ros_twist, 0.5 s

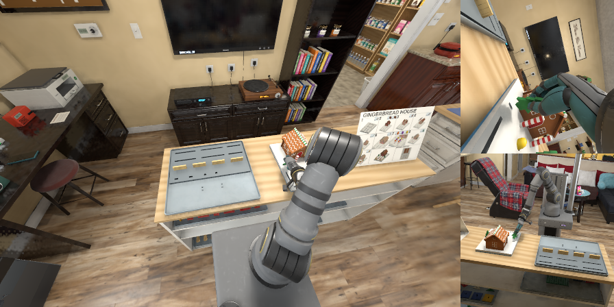R 438 -232 920, 52 -36 -77, 85 18 49, 2, tips 13 33 104, 20 48 105, 5 47 105. Base. Camera 16 145 1555, 64 -11 -76, -17 -98 0

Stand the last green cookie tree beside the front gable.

twist: {linear: {x: 0.022, y: 0.000, z: -0.030}, angular: {x: -0.02, y: 0.02, z: 0.02}}
gripper: {position: 0.000}
thumb: {thumb_x: 0.000, thumb_y: 0.000, thumb_z: 0.000}
index: {index_x: 0.000, index_y: 0.000, index_z: 0.000}
middle: {middle_x: 0.000, middle_y: 0.000, middle_z: 0.000}
cmd_vel: {linear: {x: 0.000, y: 0.000}, angular: {z: 0.000}}
